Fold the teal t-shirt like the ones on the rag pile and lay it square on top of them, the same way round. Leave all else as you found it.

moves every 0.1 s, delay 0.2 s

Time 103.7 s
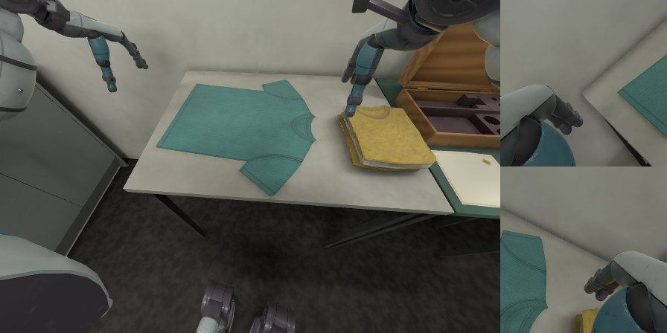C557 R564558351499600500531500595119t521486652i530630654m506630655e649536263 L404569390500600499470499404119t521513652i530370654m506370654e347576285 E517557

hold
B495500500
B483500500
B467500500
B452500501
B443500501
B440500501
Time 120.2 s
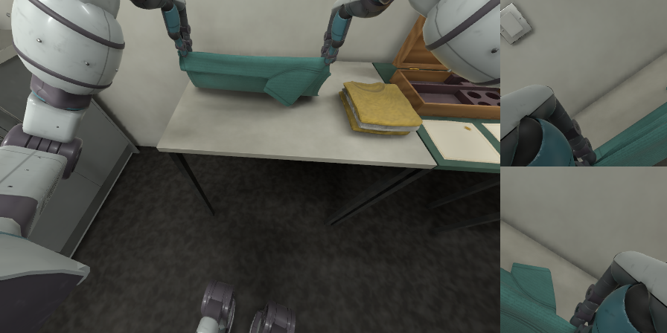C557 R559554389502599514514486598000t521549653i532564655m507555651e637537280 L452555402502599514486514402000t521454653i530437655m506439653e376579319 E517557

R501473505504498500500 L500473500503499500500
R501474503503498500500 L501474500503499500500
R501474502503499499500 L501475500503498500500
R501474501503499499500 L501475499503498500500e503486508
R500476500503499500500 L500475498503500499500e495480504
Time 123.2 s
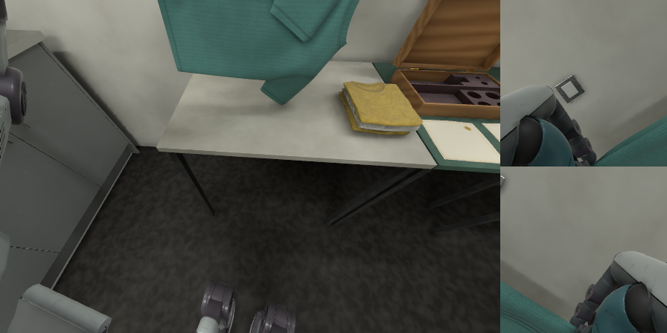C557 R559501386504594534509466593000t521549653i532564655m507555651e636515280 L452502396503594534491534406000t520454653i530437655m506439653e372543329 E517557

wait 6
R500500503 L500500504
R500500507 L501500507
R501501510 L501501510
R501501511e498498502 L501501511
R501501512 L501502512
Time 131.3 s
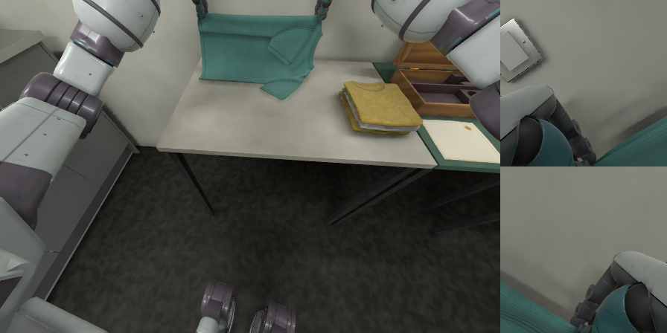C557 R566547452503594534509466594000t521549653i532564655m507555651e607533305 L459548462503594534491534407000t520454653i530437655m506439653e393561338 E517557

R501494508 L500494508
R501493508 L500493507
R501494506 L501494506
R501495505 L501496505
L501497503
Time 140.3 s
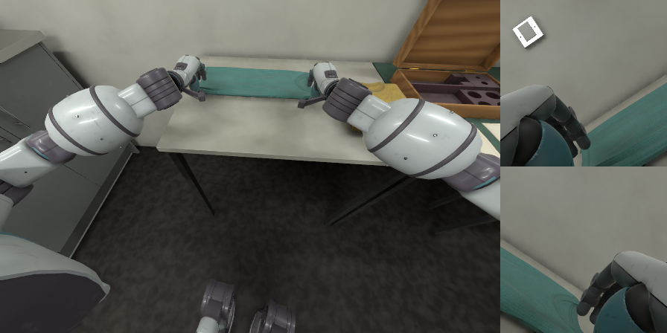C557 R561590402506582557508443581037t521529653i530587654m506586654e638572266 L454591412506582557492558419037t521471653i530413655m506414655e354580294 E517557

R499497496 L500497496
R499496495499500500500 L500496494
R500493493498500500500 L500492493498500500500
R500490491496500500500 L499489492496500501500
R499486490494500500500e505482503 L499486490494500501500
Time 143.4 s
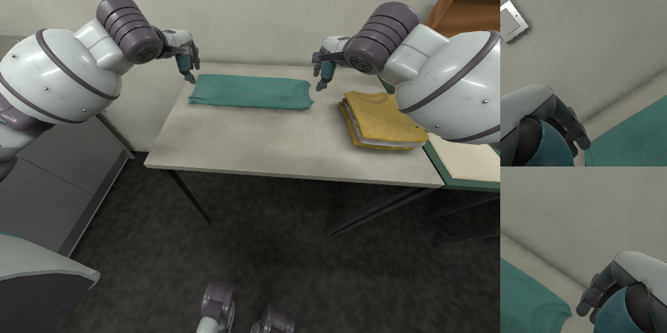C557 R560572392504594533509466594036t522530653i530586655m506587654e641553271 L453573402503594534491534406036t522470654i530414655m506414655e354567302 E517557

hold
hold
hold
Le496490500
Le493481500
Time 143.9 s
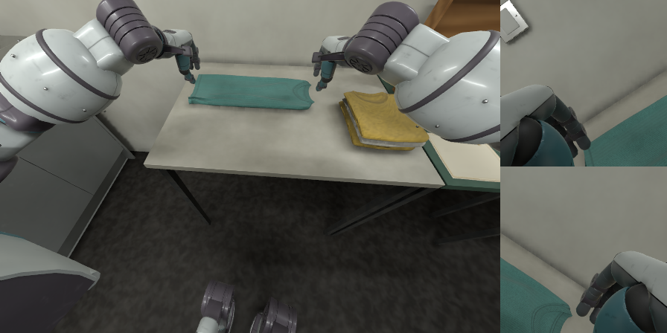C557 R560572392504594533509466594036t522530653i530586655m506587654e641553271 L453573402503594534491534406036t522470654i530414655m506414655e354567302 E517557

Le492478500
Le493478500
L500500500e493478500
Le494479500
Le495481500
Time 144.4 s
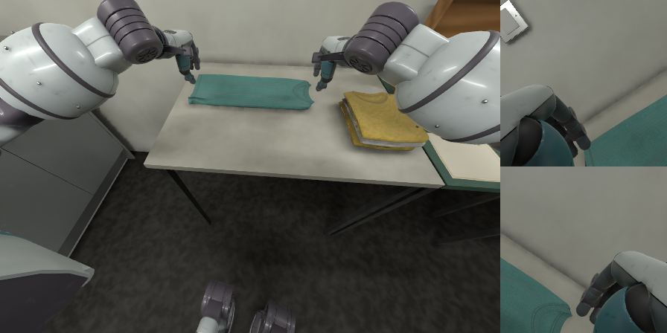C557 R560572392504594533509466594036t522530653i530586655m506587654e641553272 L453573402503594534491534406036t522470654i530414655m506414655e351560303 E517557

Le496482500
Le495482499
Le497484500
Le497485500
Le498487500
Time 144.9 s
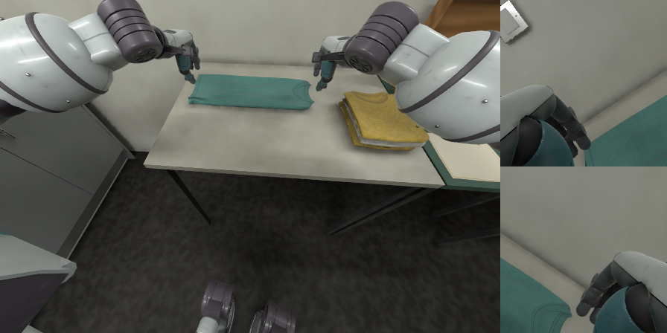C557 R560572392504594533509466594036t522530653i530586655m506587654e641553272 L453573402503594534491534406036t522470654i530414655m506414655e348550303 E517557

Le498487500
Le498486500
Le497487499
Le499488500
Le499488500
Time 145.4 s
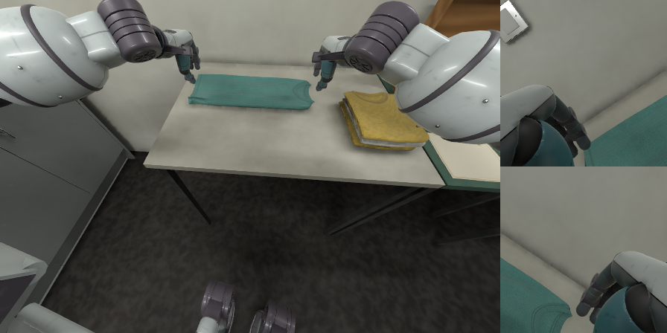C557 R560572392504594533509466594036t522530653i530586655m506587654e641553272 L453573402503594534491534406036t522470654i530414655m506414655e347543303 E517557

Le499488500
Le499489500
Le499489500
hold
Le498489499
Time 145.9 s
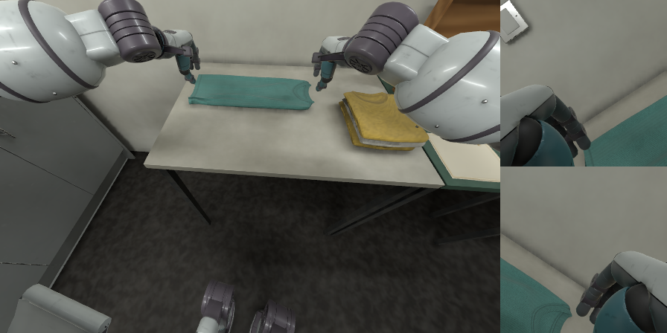C557 R560572392504594533509466594036t522530653i530586655m506587654e641553272 L453573402503594534491534406036t522470654i530414655m506414655e347537303 E517557

hold
Rt500499500i500501500 Le500489500
R497500500500501500500t500496500i500504500m500504500 L502501501499502500500t500503500i500497500m500497500
R493501500499504501500t500495500i500505500m500505500 L506501504499506501500t500505500i500495500m500495500
R489503501498506501500 L509503505499509502500
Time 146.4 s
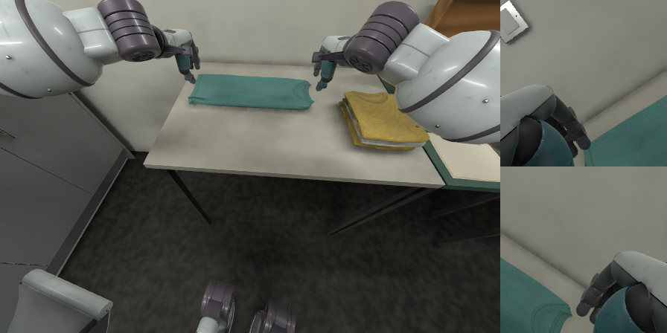C557 R560572392504594533509466594036t522530653i530586655m506587654e641553272 L453573402503594534491534406036t522470654i530414655m506414655e346533303 E517557

R488503502498507501500 L510503507499511502500
R487503501498508501500 L510502507499511502500e501496503
R486503500498508501500 L511502507499512502500
R485503501498508501500 L512502508499513502500
R485502502499509501500e483499517 L513503508498514502500
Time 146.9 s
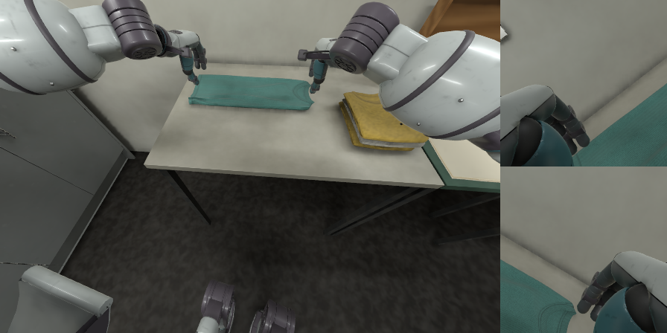C557 R555573392505595531518469593046t521525653i530591655m505591654e636555277 L457575404505595531476532408046t521475653i530409655m506409655e347531304 E517557

R483503501498509502500e482499518 L513503509498514502500
R483503501498510502500 L513503509498514502500
R483504501497510502500 L514504509498515502500
R482503502498510501500 L515503510498516502500
R482503502498510501500 L515503510498516502500
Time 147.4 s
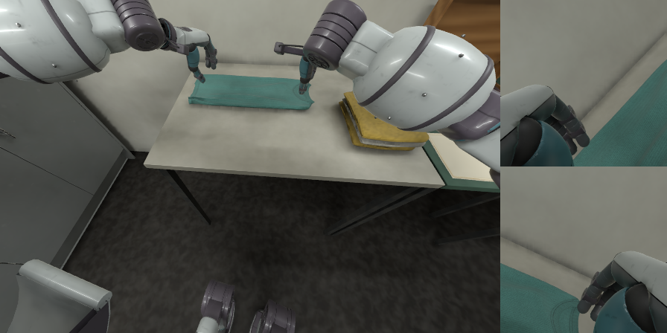C557 R547575392506596527534473590046t521525653i530591655m505591654e627556287 L464576408508596527453527416046t521475653i530409655m506409655e350530308 E517557

R481504502497510502500 L516503510499516503500
R481504502497511502500e475500519 L515503510499516503500
R481504501497511502500 L516503510498516503500
R481504501498511501500 L516504511498516503500
R481505501497511501500 L517504511498517503500
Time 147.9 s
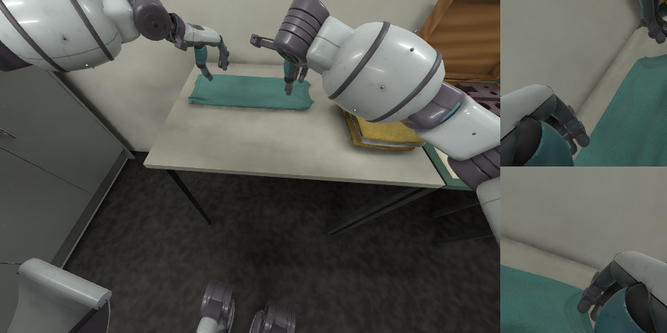C557 R538577393506598521551479584046t521525653i530591655m505591654e615557296 L472578413510597522430522432046t521475653i530409655m506409655e356529315 E517557

R481504502497511502500 L516504511498517503500
R481504502497511502500 L516504511498517503500e522500520
R480504502498511502500e474496515 L517504510498517503500
R480504501498511501500e476487515 L517503510498517503500
R481503502498511501500e478482515 L517503510498517503500
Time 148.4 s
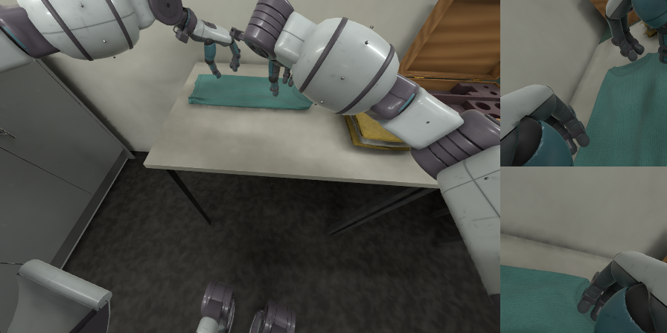C557 R528579393506599515567485573046t521525653i530591655m505591654e601559304 L480580418510598515412515455046t521475653i530409655m506409655e366530325 E517557

R481504502497511502500e480477514 L516504510498516503500
R482505502497510502500e482471514 L516505510498516503500
R483503501497510502500e482467513 L516504510498516503500
R483503501497510502500e482470511 L516504510498515503500
R484502501498510502500e480473510 L516502510498515503500
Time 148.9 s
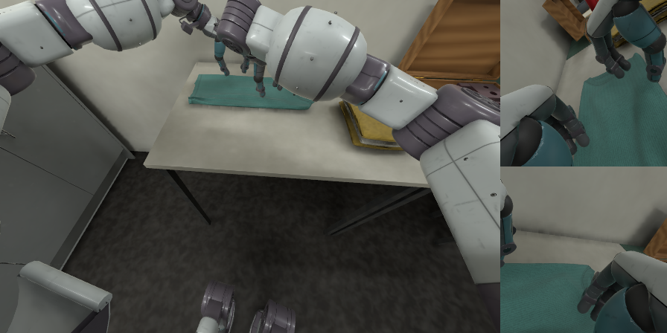C557 R518581394506599510580490559046t521525653i530591655m505591654e590550312 L489582423508599509402510482046t521475654i530409655m506409655e380532335 E517557

R484503501498509502500e480478509 L515503509498514503500
R484504501497509502500e479482508 L514503508499514503500
R484504501497509502500e479484507 L514504508499513503500
R485502501498508502500e481485506 L513503508499513503500
R486502501498508502500e482487505 L513503507499512503500
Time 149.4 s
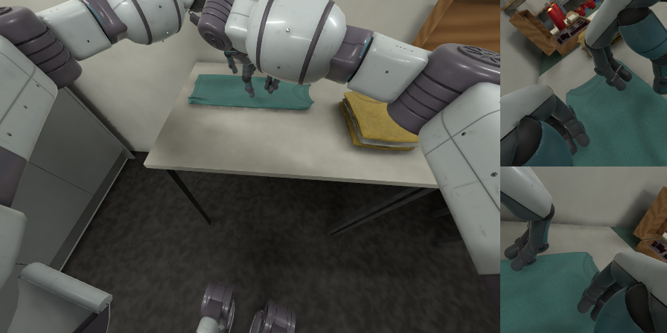C557 R511583394504600506588494547046t521525653i530591655m505592654e580537317 L496583427506600504400506506046t521475654i530409655m506409655e398534344 E517557

R487502501498508502500e481489505 L512503507499511503500
R488502501499507502500e484491504 L511503506499510503500
R500500500500500500500e500500500 L500500500500500500500
hold
hold
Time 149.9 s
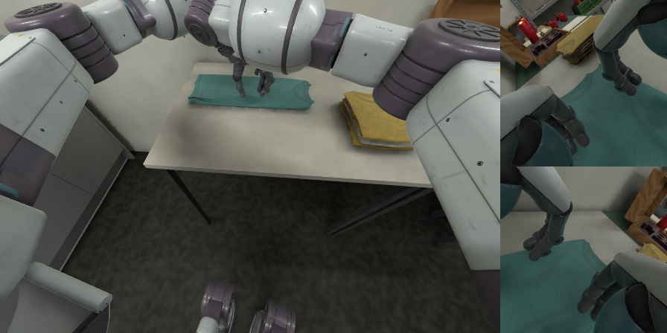C557 R502585394501600501595499532046t521525653i530591655m505592654e571531320 L502585430502600501404502529046t521475654i530409655m506409655e415534350 E517557

hold
hold
hold
hold
L499499499 B500502499
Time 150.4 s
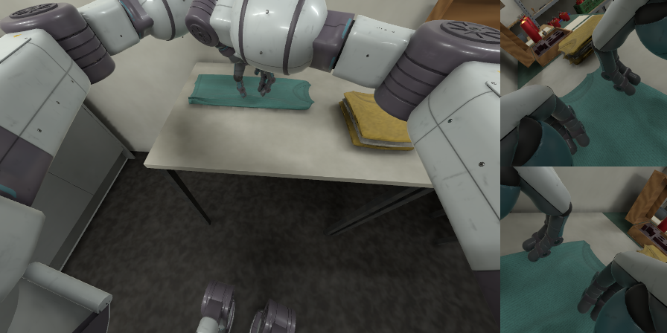C557 R504584394501600502594498534046t521525653i530591655m505592654e572532319 L501584430503600501403502525046t521475654i530409655m506409655e412534349 E517557

R500500499 B500503498
R500500499500499500500 L499500499500499500500 B500505496
R500500498 L499501499 B500507495
R500500498500499500500 L499500498500499500500 B500509494
R499500498500499500500 L498500497500499500500 B500510494
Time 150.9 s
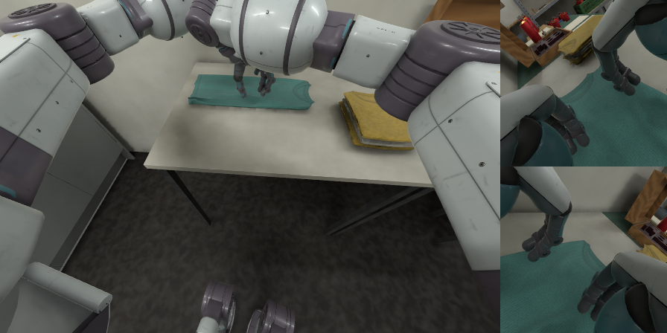C557 R504585394501600502594498535046t521525653i530591655m505592654e573532319 L501584430503600501403502525046t521475654i530409655m506409655e411534349 E517557

R500500498500498500500 L498500497500498500500 B500511493
R501500497500498500500 L498500497500498500500 B500512492
R501500497500498500500 L498500497500498500500 B500513490
R501500497500498500500 L498500497500498500500 B500514490
R501500496500498500500 L498501496500498500500 B500516489
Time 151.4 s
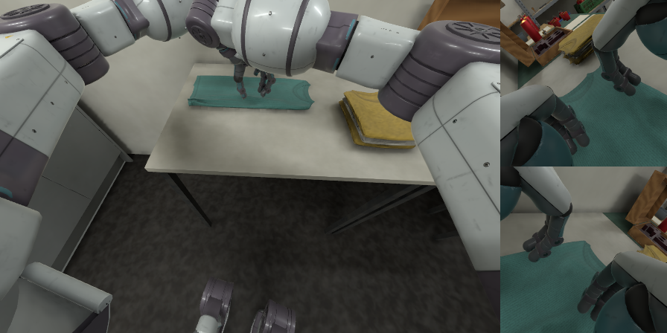C557 R504584393501600502593498537046t521525653i530591655m505592654e574532319 L500584428502600501403502522046t521475654i530409655m506409655e408534348 E517557

R501500496500498500500 L497500496500498500500 B500517489
R500500496499498500500 L497500496500498499500 B500517489
R500500496499498500500 L497500496500497499500 B501517489
R500500496500498500500 L498500495 B501518488
R501501496500497500500 L499500495500498500500 B500518487
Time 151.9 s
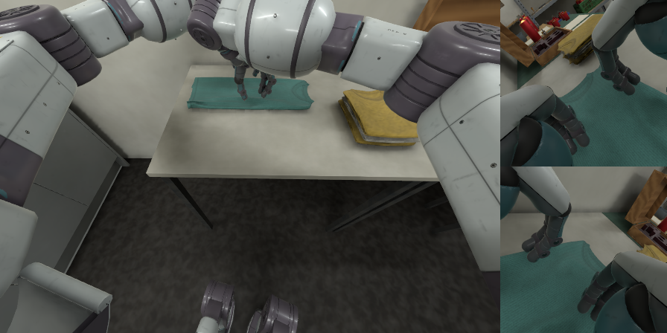C557 R504584391501600502592498540046t521525653i530591655m505592654e576532318 L499584427502600502402502519046t521475654i530409655m506409655e404534348 E517557

R501501496 L498500496500498500500 B500518487
R501500496500498500500 L498500495500497500500 B500517488
R501499496500498500500 L498500496 B500517489
R501500497500497500500 L498501496500498500500 B500516489
R501500497 L498500496500498500500 B500516489
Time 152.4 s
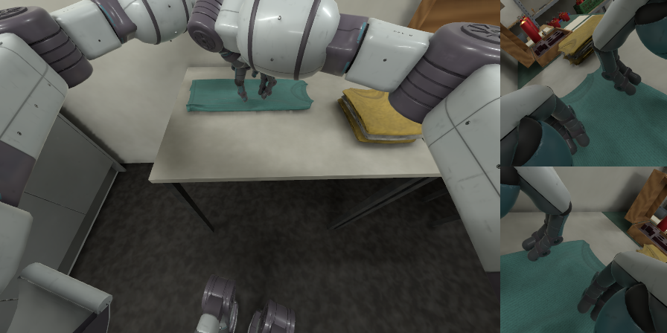C557 R505584389501600502590498544046t521525653i530591655m505592654e579532318 L498584424503600502401502515046t521475654i530409655m506409655e400534345 E517557

R501500497500498500500 L498500496500498500500 B500515490
R501500497500498500500 L499500496500498500500 B500514491
R501500497500498500500e504496499 L499500497 B500513491
R501500497 L499499497499498500500 B500512492
R501500498500499500500 B500510493
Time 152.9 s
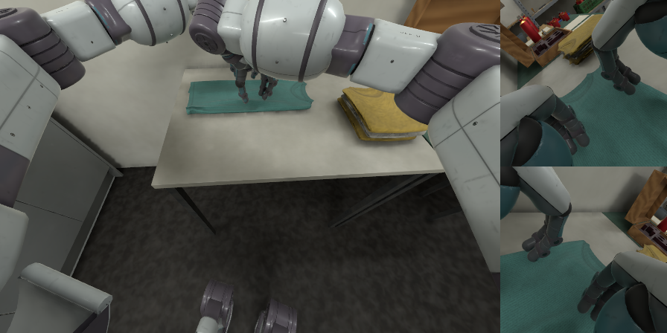C557 R505584387501600502588498547046t521525653i530591655m505592654e581532317 L497585422502600502401502512046t521475654i530409655m506409655e397534344 E517557

R501500498 L499500498500499500500 B500509494
R501500498500499500500 L500500498 B500507495
L500500498500499500500 B500506496
R500500499500499500500
B500502498
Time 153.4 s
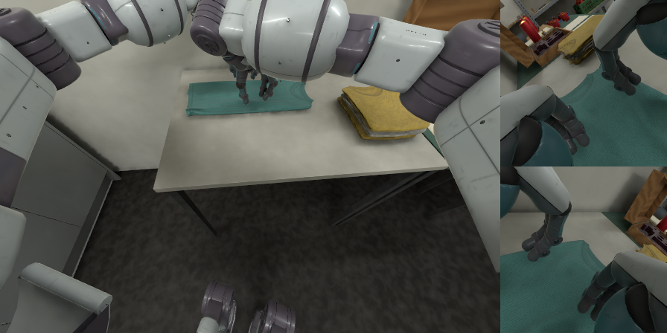C557 R506584386501600502587498549046t521525653i530591655m505592654e583531317 L497584421502600502400502509046t521475654i530409655m506409655e395534343 E517557

hold
hold
hold
R496502500500499500500t500499500i500501500e497496501 L501502502500501500500
R493503500499499500500t500498500i500502500m500502500e494492502 L502503504t500502500i500498500m500498500
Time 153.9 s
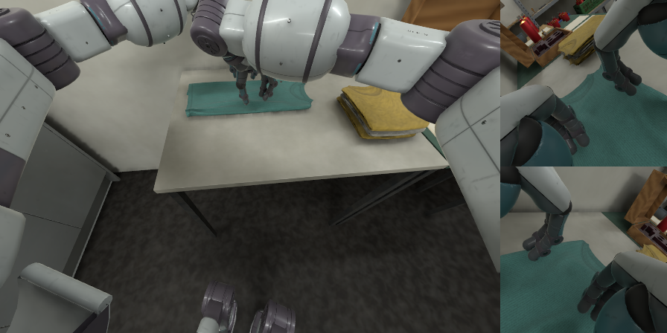C557 R505584386501600502587498550046t521525653i530591655m505592654e583531317 L497584421502600502400502508046t521475654i530409655m506409655e395534343 E517557

R491505501499498501500e494491502 L503506505499502501500
R492507501499498501500e496492501 L503507505499502502500
R493508500499498501500e496492501 L504508503499503502500
R495508500499498501500e496491501 L502508502
R497508500e499492500 L500509501
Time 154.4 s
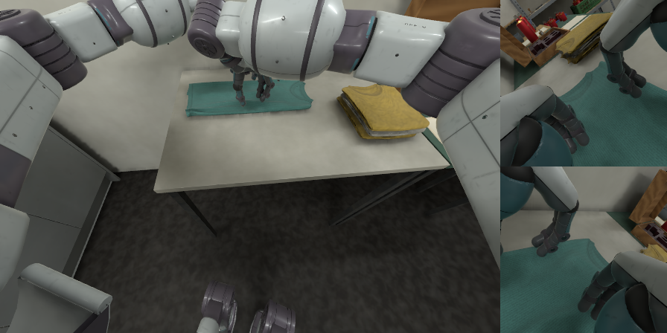C557 R502586386500600501585499552049t521523653i530593655m505593655e581528317 L498586422501600501401501511050t521477653i530407655m506407655e399535345 E517557

R499509500e499493500 L500509501500501500500
R500509500e499493500 L500509500
R501508500e499493500 L501507500
Re499494500 L500505500
hold
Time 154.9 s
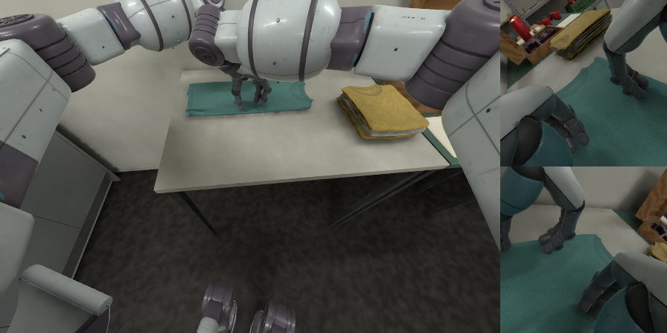C557 R501591386500600500584500554050t521523653i530593655m505593655e579524317 L498591423500600500401500513050t521477653i530407655m506407655e401536345 E517557

hold
hold
hold
R500501500 L500501500
R500503500 L500502500
R500504500 L500504500
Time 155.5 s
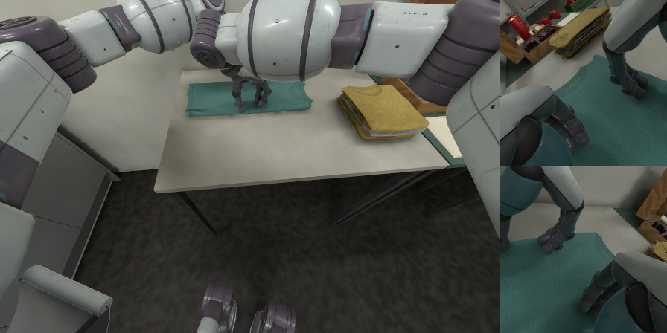C557 R501592386500600500584500554050t521523653i530593655m505593655e579522317 L498592423500600500401500513050t521477653i530407655m506407655e401537345 E517557

R500504500 L500505500
R500504500 L500505500
R500505500 L500505500
R500504500 L500505500
R500504500i500501500 L500505500
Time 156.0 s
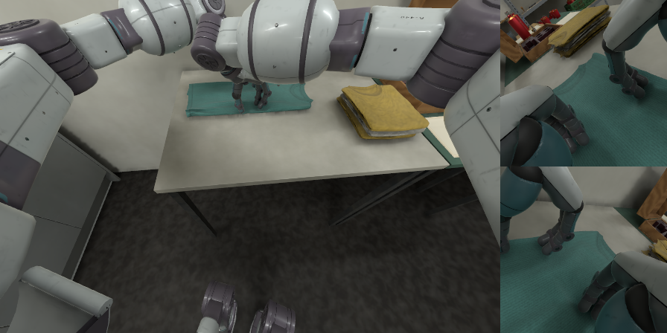C557 R501594386500600500584500554049t521523653i530593655m505593654e579523318 L498594423500600500401500513050t521477653i530407655m506407655e401538345 E517557

L500505501
R500504500499500500500 L500505501
Rm501500500
R500505501 Lm500499500
Ri500501500 L500506501
Li501500500
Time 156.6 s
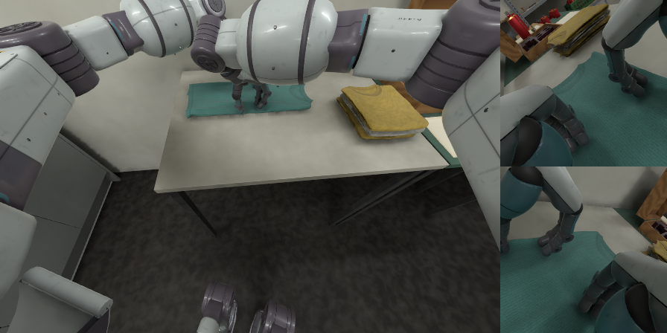C557 R501594386500600501584499554050t521523653i530593655m506594654e579524318 L498595423500600500401500513050t521477653i530407655m506407655e401539346 E517557

hold
Rm500500501 Lm500499500
hold
Lt501500499
hold
Rt500501500i500500501m499498500 Lt500498500i500502500m500501500
Rt500505500i500496500m500495500 Lt500496500i500505500m500504500
R500505500500500500500
Ri500494500m500495500 Lt500496500i500505500m500504500
Rt500503500m500495500 Lt500496500i500505500m500504500
Rt500503500i500496500m500495500 Li500505500m500504500
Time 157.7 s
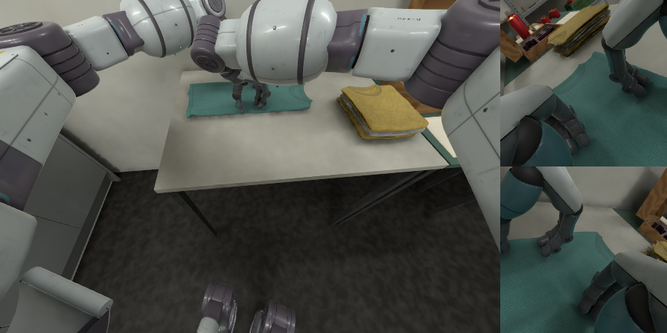C557 R501594386501600501584498554044t521526653i530591654m506590654e579524318 L498595423500600500401500513046t521476653i530410655m506410654e401539346 E517557

Rt500503500i500495500m500495500 Lt500496500i500505500m500504500
Rt500504500i500495500m500495500 Lt500496500i500505500m500504500
Rt500504500i500495500m500495500 Lt500496500i500505500m500504500
Rt500504500i500495500m500495500 Lt500495500i500506500m500504501
Rt500504500i500495500m500495500 Li500506500m500504501
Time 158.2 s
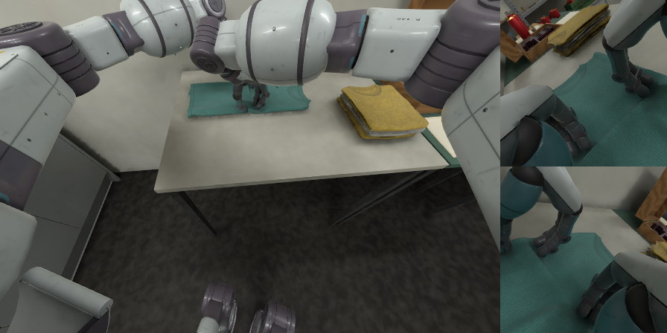C557 R501594386501600502584498554034t522530653i530585655m506583654e579524318 L498595423500600500401500513037t521473653i530416655m506415654e401539346 E517557

R499506500t500504500i500495500m500495500 Lt501495500i500506500m500504500
Rt500504500i500494500m500495500 Lt501495500i500506500m500505500
R499505500t500504500i500494500m500495500 Lt501495500i500507500m500505500
Rt500505500i500494500m500495500 Lt500495500i500507499m500505500
Rt500505500i500494500m500495500 Lt500495500i499508499m500505500
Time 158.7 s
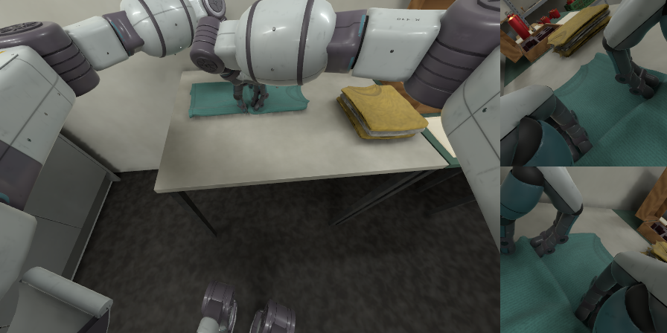C557 R501594386501600502584498554022t522535653i530579655m506577654e578524318 L498595423500600500401500513026t521468653i530423655m506421654e401539346 E517557

R500506500t500505500i500493500m500495500 Lt500494500i499507499m500505500
Rt499505500i500493499m500495500 Lt500494500m500505500
R500506500t499505500i500498499m500495500 L499506501t500493500i500506500m500505500
Rt500506500m500495500 Lt500493500i500506500m500505500
Rt500506500m500495500 Lt501497499i500507499m500505500
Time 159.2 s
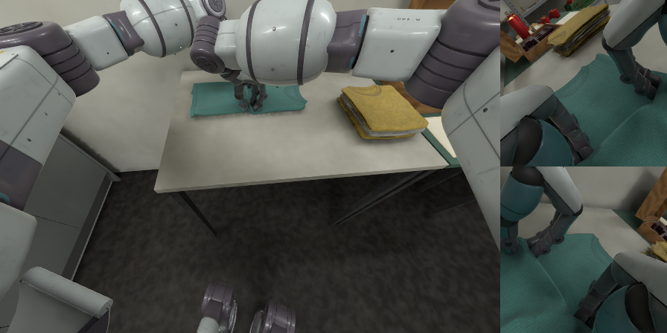C557 R501594387501600502584498554009t522541654i530571655m506570655e579524318 L498595423500600500401500513013t521463654i530431655m506429655e401539346 E517557

R500505500499500500500t500507499m500499499 L499506502i500503499m500506500
Rt500508499m500500499 Lm500506499
Rt501514496i499493498m500495498 Lt501495499i500503499m500501499
Rt502524491i499485495m500490497 Lt501484496i499511496m500503497
Rt503533485i499478491m501486494 Lt503473492i499518493m500507496
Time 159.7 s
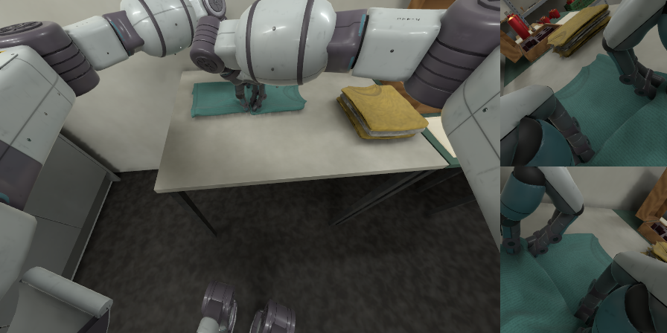C557 R501594386501600501584498554003t522546654i530571655m506568655e578524318 L499595423500600500401500513008t521462654i530434655m506435655e401539346 E517557

R500506500 Lt504465487i498523490m501510495
hold
Li497522490m501509495
hold
Lt503467487m500510495
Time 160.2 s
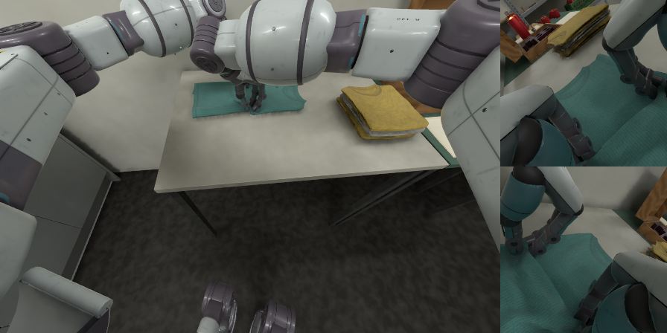C557 R501594386501600501584498554000t522547654i530570654m506567655e578524318 L498595423500600500401500513000t522458653i533438655m507437654e401539346 E517557

R500503500 L499503501
R500500500 L499500501i496522490
R500495500 L499496501
R500491500 L499491501t503467487m501509496
R500487500e501490499 L499487501i497523489m501509496
R500486500e499483499 L500485501
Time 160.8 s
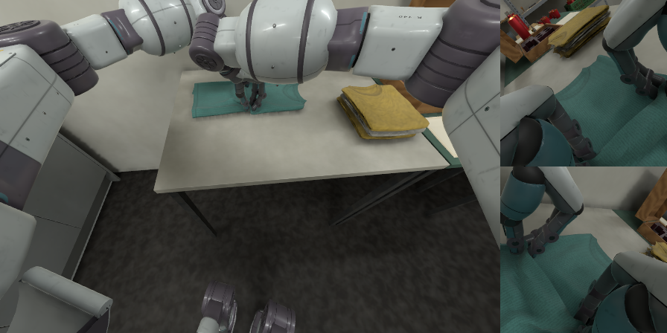C557 R501592386501600501584498554000t522547654i530569654m506567655e579523318 L498594423500600500401500513000t522456653i532438655m506439653e401538345 E517557

R500485500e497478499 L500485500t504467487
R500484500e498476498 L500485500
R501484500 L499485500
R500483500 L500483501
R500483500 L500483501
